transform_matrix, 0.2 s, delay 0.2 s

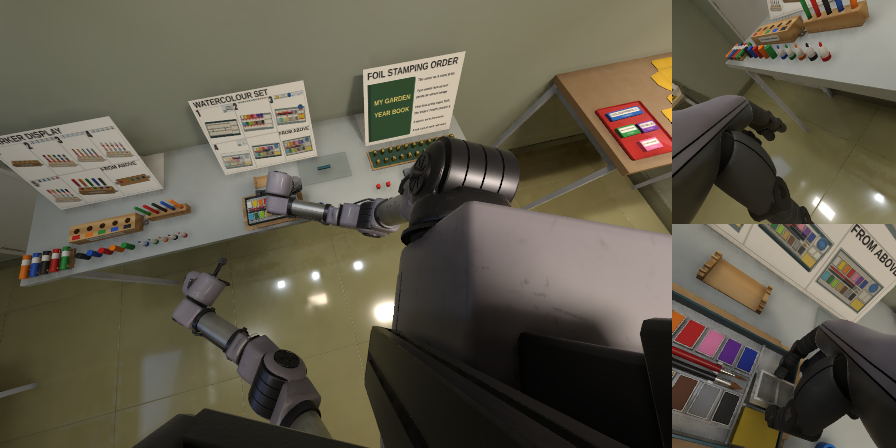R 425 -399 48, -12 24 -96, 22 -94 -26, 16, tips 14 25 124, 22 69 125, 5 45 63, -12 43 56, -28 40 51. L 622 -24 60, 0 0 -100, -100 0 0, 96, tips 15 12 123, 26 -105 124, 5 -106 125, -16 -106 122, -40 -102 103. Base. Camera 170 -51 888, 6 -31 -95, -98 -19 0
right matrix: 0.968 0.221 -0.115 0.425 0.243 -0.941 0.237 -0.399 -0.056 -0.258 -0.965 0.048; gripper: 0.016; thumb: 0.014 0.025 0.124; index: 0.022 0.069 0.125; middle: 0.005 0.045 0.063; ring: -0.012 0.043 0.056; little: -0.028 0.040 0.051
left matrix: 0.000 -1.000 0.000 0.622 -1.000 0.000 0.000 -0.024 0.000 0.000 -1.000 0.060; gripper: 0.096; thumb: 0.015 0.012 0.123; index: 0.026 -0.105 0.124; middle: 0.005 -0.106 0.125; ring: -0.016 -0.106 0.122; little: -0.040 -0.102 0.103
base: 0.000 0.000 0.000

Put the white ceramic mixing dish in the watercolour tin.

right matrix: 0.965 0.240 -0.110 0.421 0.260 -0.938 0.228 -0.402 -0.048 -0.249 -0.967 0.036; gripper: 0.001; thumb: 0.016 0.036 0.122; index: 0.021 0.059 0.123; ring: -0.012 0.042 0.056; little: -0.027 0.040 0.051
left matrix: 0.000 -1.000 0.000 0.622 -1.000 0.000 0.000 -0.023 0.000 0.000 -1.000 0.060
